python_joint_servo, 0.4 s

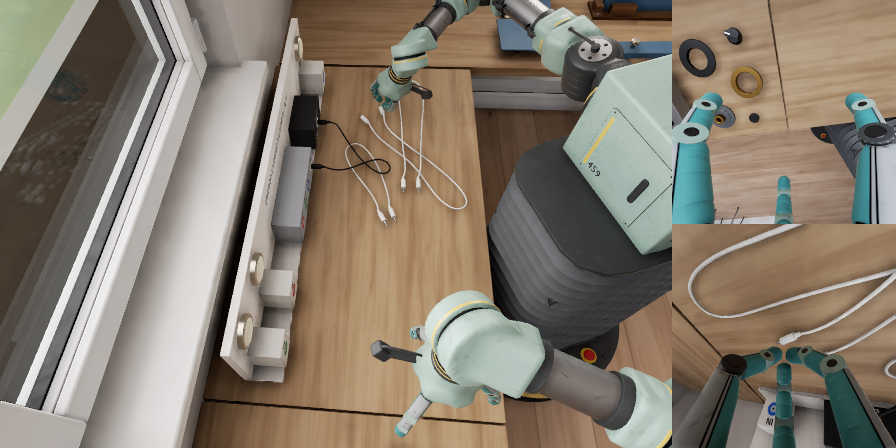R joints 73 88 -87 121 -153 107 160, 342 -548 767, 6 -39 -92, 93 36 -9, 9, tips 0 -11 147, 9 6 146, -13 8 147. L joints 115 35 -102 76 -112 120 -90, 561 242 991, 0 0 -100, 0 -100 0, 142, tips 0 82 147, 71 -41 147, -71 -41 147. Torso joints 231. Base. Camera 716 337 1690, -11 -50 -86, -96 29 -4
right.servo_j([1.275, 1.536, -1.514, 2.107, -2.670, 1.874, 2.785])
right.gripper.move(0.009)
right.move_thumb(0.000, -0.011, 0.147)
right.move_index(0.009, 0.006, 0.146)
right.move_middle(-0.013, 0.008, 0.147)
left.servo_j([2.008, 0.604, -1.783, 1.330, -1.949, 2.094, -1.575])
left.gripper.move(0.142)
left.move_thumb(0.000, 0.082, 0.147)
left.move_index(0.071, -0.041, 0.147)
left.move_middle(-0.071, -0.041, 0.147)
torso.move(0.231)
base.move(0.000, 0.000, 0.000)

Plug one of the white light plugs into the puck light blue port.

right.servo_j([1.268, 1.511, -1.510, 2.082, -2.679, 1.911, 2.859])
right.move_thumb(0.000, -0.012, 0.147)
right.move_index(0.011, 0.007, 0.146)
right.move_middle(-0.010, 0.006, 0.147)
left.servo_j([2.008, 0.604, -1.783, 1.331, -1.949, 2.094, -1.575])
